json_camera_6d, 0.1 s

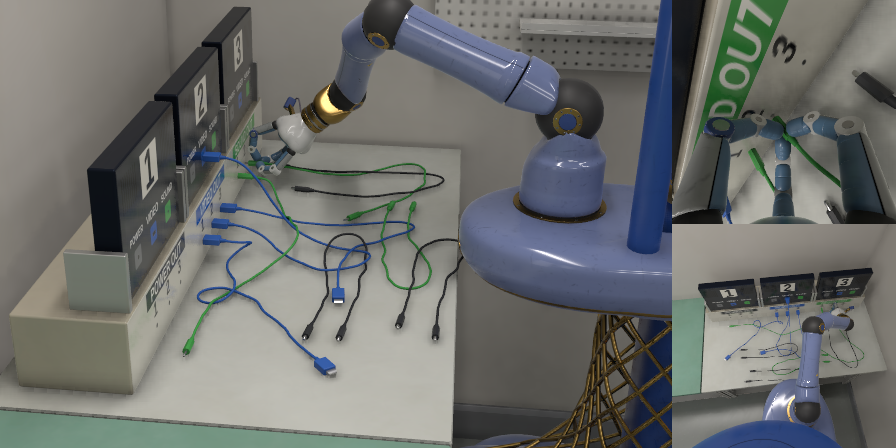R -166 -126 2174, -76 54 37, 64 73 24, 7, tips 0 -10 130, 11 5 132, -11 5 132. Base. Camera 1645, 1 -91 -42
{"arm": {"position": [-0.166, -0.126, 2.174], "rotation": [0.134, -0.418, 0.899, 0.640, 0.729, 0.243], "gripper": 0.007, "thumb": [0.000, -0.010, 0.130], "index": [0.011, 0.005, 0.132], "middle": [-0.011, 0.005, 0.132]}, "base": [0.000, 0.000, 0.000]}

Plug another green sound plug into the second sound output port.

{"arm": {"position": [-0.170, -0.127, 2.175], "rotation": [0.135, -0.423, 0.896, 0.601, 0.754, 0.265], "gripper": 0.000, "thumb": [0.000, -0.007, 0.130], "index": [-0.011, -0.002, 0.112], "middle": [0.012, -0.002, 0.111]}, "base": [0.000, 0.000, 0.000]}
